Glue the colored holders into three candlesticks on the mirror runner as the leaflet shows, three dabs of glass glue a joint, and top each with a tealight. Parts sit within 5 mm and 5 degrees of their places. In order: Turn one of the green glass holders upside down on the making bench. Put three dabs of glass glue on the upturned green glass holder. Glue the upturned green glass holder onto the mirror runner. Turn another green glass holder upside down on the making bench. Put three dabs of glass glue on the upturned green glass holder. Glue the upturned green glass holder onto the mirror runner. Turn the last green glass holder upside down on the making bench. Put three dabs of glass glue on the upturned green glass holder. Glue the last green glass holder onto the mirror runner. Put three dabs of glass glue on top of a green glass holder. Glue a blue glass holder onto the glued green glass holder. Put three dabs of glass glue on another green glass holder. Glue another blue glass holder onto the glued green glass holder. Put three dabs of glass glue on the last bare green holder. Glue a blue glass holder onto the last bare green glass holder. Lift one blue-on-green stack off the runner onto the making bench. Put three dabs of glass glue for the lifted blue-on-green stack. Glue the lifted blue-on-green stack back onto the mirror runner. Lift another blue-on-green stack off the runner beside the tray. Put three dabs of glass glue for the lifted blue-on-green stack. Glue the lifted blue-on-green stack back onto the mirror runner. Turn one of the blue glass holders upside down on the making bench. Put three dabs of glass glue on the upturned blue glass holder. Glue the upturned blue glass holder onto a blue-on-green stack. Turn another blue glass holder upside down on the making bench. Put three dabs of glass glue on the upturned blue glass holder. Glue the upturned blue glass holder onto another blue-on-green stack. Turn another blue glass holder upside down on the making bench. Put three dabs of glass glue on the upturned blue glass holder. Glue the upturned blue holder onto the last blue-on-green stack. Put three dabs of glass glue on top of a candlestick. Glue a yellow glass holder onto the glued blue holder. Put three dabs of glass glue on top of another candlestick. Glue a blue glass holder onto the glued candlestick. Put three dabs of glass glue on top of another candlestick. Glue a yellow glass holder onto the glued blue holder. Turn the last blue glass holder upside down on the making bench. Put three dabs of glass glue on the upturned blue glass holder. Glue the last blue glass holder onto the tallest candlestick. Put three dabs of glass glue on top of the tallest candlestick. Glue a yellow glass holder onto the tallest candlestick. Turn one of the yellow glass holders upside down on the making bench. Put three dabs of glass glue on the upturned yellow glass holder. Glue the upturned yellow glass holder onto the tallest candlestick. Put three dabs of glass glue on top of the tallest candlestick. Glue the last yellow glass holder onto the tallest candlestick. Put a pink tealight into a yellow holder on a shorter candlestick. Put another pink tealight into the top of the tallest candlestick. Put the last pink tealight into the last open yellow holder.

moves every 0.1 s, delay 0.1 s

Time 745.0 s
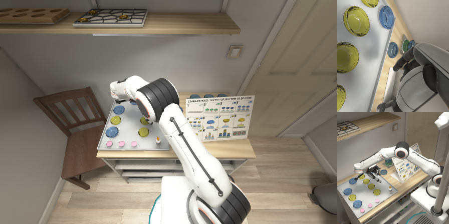C549 R481673392550574454550519584066t522506677i521626678m509562605r486558594l470555585e494565323 E500550

R493496484490487499500
R494497484490487499500
R494496485490487499500
R494496486489487499500
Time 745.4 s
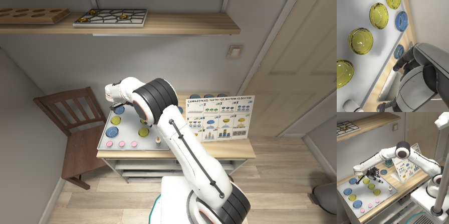C549 R478671386561565454533532589066t522506677i521626678m509562605r486558594l470555585e492562320 E500550

R494496486490487499500
R495496486490487498500
R495496486490487498500
R495496485489486499500
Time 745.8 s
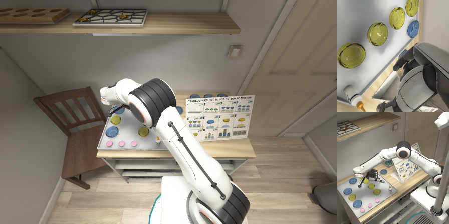C549 R476669380572556458516545588066t522506677i521626678m509562605r486558594l470555585e491561317 E500550

R496496485490487499500
R497496486491489499500
R497497489493491499500
R498498493495494499500
